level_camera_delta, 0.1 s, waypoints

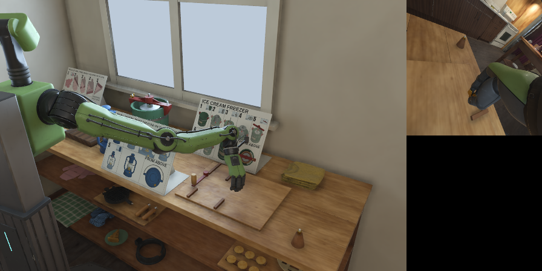R 126 824 1142, -3 100 4, 24 4 -97, 7, tips 15 33 124, 21 55 125, 4 57 125, -12 50 122. Base. Camera 918, -1 46 89, 100 2 0

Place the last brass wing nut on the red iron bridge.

R499482546506474504493t502516495i499490496m501494497r500500500 B500500500
